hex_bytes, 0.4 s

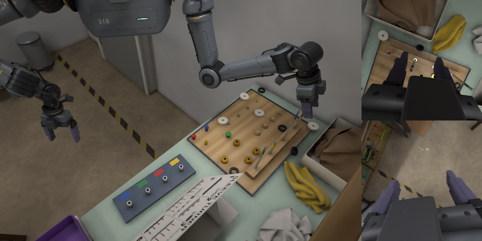R -481 739 529, -2 97 -25, -100 0 8, 94. L 445 608 545, 36 91 -21, -58 4 -81, 53. Base. Camera 1632, -2 77 64, 100 2 0

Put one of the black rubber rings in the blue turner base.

80080080080080080000097C8AF84379D81881C6FB800800800
